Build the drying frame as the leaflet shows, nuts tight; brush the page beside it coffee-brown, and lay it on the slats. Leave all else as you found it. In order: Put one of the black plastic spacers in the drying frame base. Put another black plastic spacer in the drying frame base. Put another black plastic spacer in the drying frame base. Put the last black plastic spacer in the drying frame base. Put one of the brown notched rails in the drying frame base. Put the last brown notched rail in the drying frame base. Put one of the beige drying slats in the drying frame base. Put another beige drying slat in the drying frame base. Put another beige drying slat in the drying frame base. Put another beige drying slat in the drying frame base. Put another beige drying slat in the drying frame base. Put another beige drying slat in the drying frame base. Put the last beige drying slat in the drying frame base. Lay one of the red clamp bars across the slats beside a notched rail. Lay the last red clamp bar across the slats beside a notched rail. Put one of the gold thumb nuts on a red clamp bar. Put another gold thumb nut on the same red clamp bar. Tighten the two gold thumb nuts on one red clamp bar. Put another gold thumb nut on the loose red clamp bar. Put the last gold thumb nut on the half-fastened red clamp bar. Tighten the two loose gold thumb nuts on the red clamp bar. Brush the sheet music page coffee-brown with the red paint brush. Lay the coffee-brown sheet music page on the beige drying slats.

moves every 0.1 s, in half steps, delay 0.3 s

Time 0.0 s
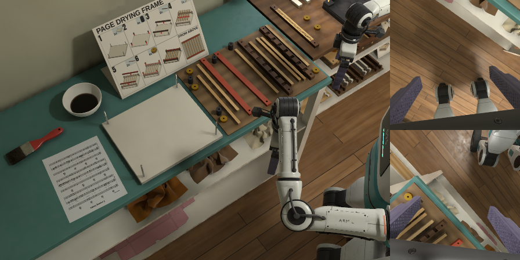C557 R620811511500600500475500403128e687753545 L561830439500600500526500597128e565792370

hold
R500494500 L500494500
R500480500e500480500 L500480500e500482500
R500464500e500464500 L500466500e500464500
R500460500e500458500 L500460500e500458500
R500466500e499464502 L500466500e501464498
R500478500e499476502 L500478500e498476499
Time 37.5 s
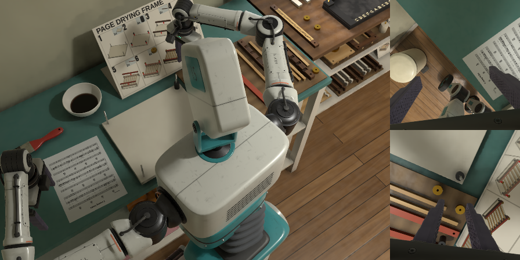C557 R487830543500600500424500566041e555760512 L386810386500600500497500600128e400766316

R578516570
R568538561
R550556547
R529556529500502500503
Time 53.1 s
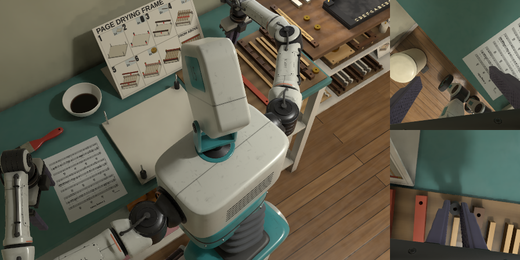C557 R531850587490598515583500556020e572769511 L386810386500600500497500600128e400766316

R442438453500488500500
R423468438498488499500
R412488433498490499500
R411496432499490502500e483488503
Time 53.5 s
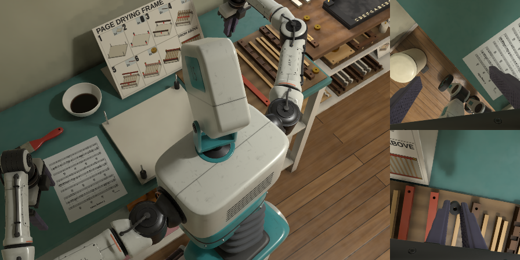C557 R527829584489598514580500560020e574761510 L386810386500600500497500600128e400766316

R412500430499490502500e479486503
R413500429499490502500e473488504
R413502429500490500500
R412502430500490500500
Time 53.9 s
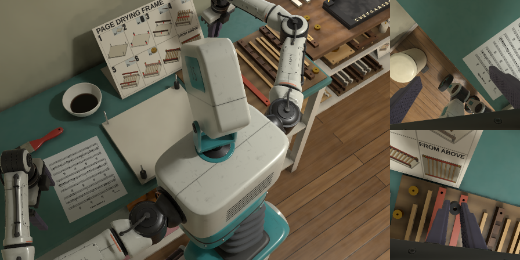C557 R510825570489598514575499567020e573758510 L386810386500600500497500600128e400766316

R412500430499490502500
R412500430497490501500
R412500430499490502500
R412500430500490500500
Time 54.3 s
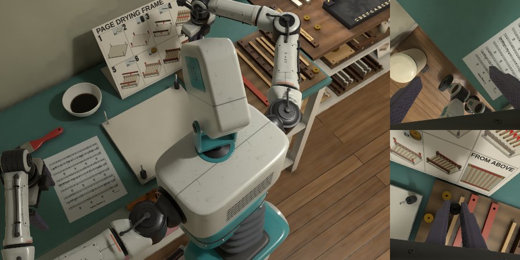C557 R491825554488598513569499572020e566756511 L386810386500600500497500600128e400766316

R412500430500490500500e432488494
R412500430499492502500e427488491
R413500432499492502500
R412500430500490500500
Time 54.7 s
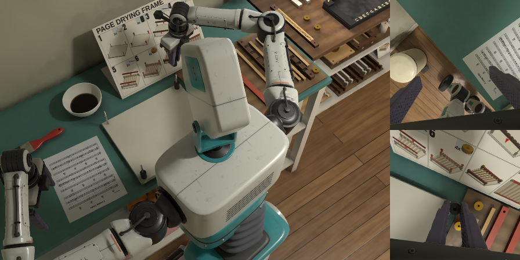C557 R472825538487598512564499577020e553755511 L386810386500600500497500600128e400766316

R412500430500490500500
R412500430502490501500
R413500432501490503500
R413500432499490502500
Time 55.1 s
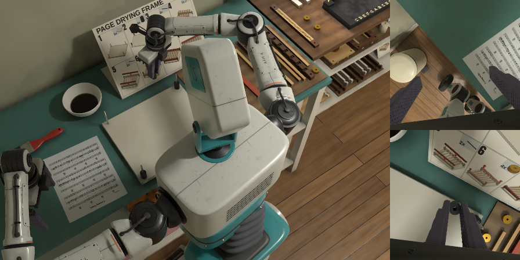C557 R453825523486599510559500581020e536754508 L386810386500600500497500600128e400766316

R412500430499490502500
R412500430502490501500
R415502433502490501500
R421506439501490503500
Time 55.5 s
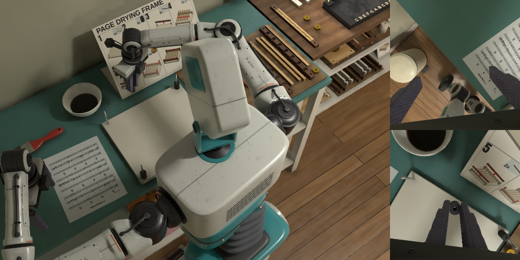C557 R434825508486599509552500585020e519754501 L386810386500600500497500600128e400766316

R441512455501492503500
R465516473
R485510490
hold
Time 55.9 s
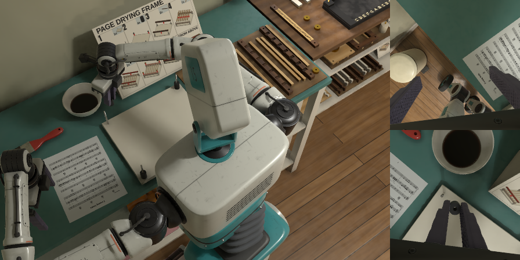C557 R416826493485599508546500589020e501757487 L386810386500600500497500600128e400766316

R500500500
R500500500
hold
R502506501
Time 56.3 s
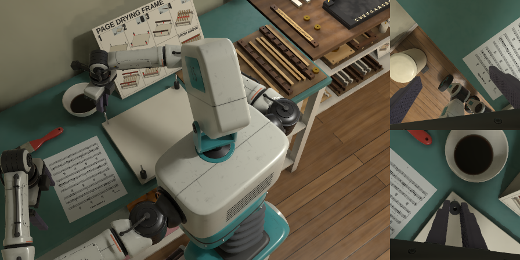C557 R411828489484598508544500590020e497759483 L386810386500600500497500600128e400766316

R502516501
R500524500
R500530500
R500548500
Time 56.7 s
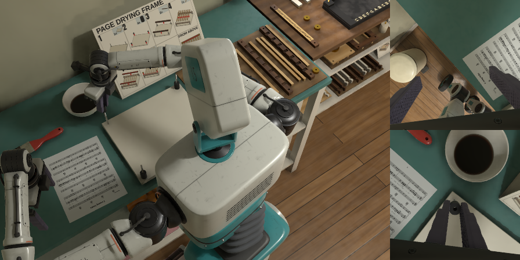C557 R411829489484598508544500590020e497759483 L386810386500600500497500600128e400766316

R500564500
R500570500
R500566500
R500548500
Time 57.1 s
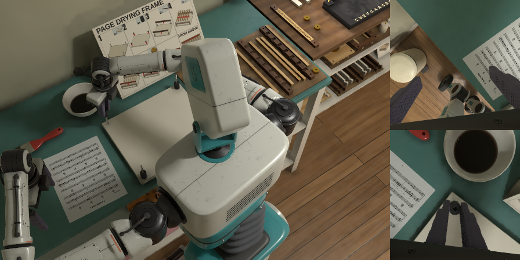C557 R411838489484598508544500590020e497763483 L386810386500600500497500600128e400766316

R500528500
R500512500
hold
hold
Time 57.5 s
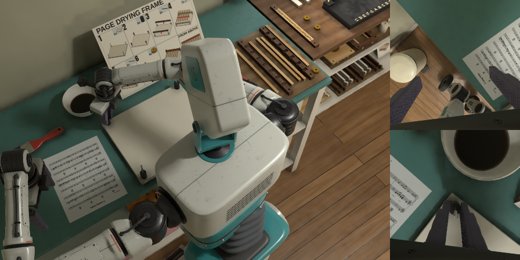C557 R411850489484598508544500590020e496770483 L386810386500600500497500600128e400766316

R500502500500500500516
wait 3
R500502500
hold
hold
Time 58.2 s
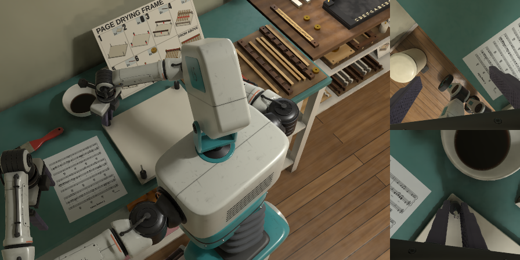C557 R411851489484598508544500590026e496771483 L386810386500600500497500600128e400766316

hold
R500484500
R500462500
R502432501500502500500
R509414504499504497504
R533418515498506496500
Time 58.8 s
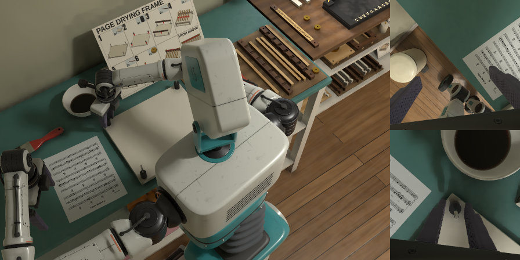C557 R411850489484598508544500590036e496771483 L386810386500600500497500600128e400766316

R561438528498508496500e553446547
R583466537497510498500e574458562
R597488542498510496500
R602498545498510496500
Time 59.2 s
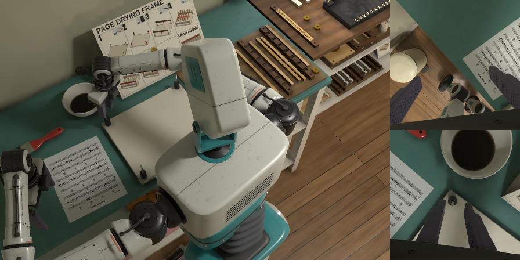C557 R414834490485599508547500588038e499761486 L386810385500600500497500600128e400766316

R602500545498510496500
R604502546496510495500
R604500546496510495503
R604500546498510496500
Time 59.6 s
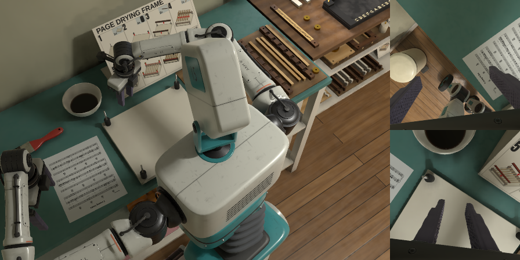C557 R434829499487599508553500585040e517754500 L386810386500600500497500600128e400766316

R602502545498508496500
R602500545496508495500
R602500545496510495494
R600500544498510496500e589498503
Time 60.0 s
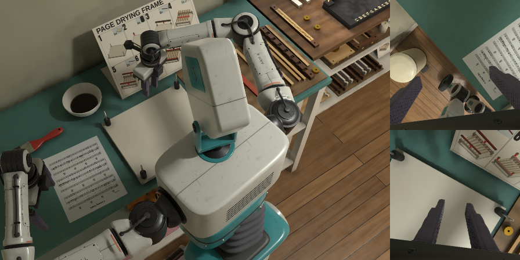C557 R456828510489599508559500581040e538753508 L386810386500600500497500600128e400766316

R600500544498510496500
R600498544498510496504
R602500545498510496500
R602500545498508496500
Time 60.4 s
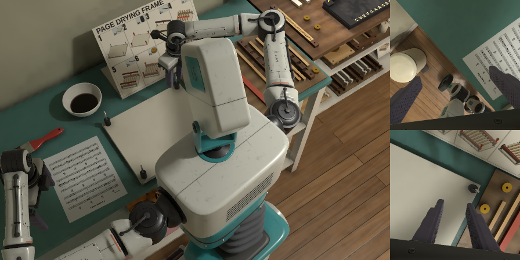C557 R478829520492599506564500576043e558754511 L386810386500600500497500600128e400766316

R602498545498508496500
R600498544498510496500
R600500544498510496500
R599500546498510496500e557508475
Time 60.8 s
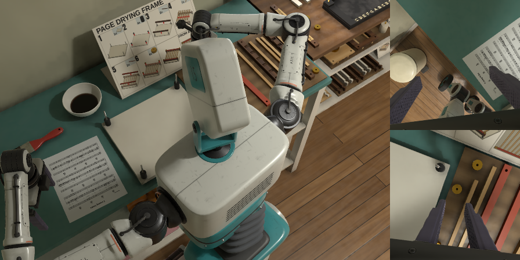C557 R500828530494600505570500572037e577756509 L386810386500600500497500600128e400766316

R599498546498510496500
R600498544498510496500
R602498545498508496500
R600498544498508496500
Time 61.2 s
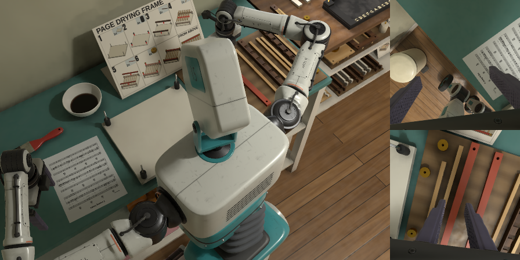C557 R522828540496600504575500567037e591759504 L386810386500600500497500600128e400766316

R600500544499510497500
R599500543499510497500
R591498540497508498500
R569498530498506496500
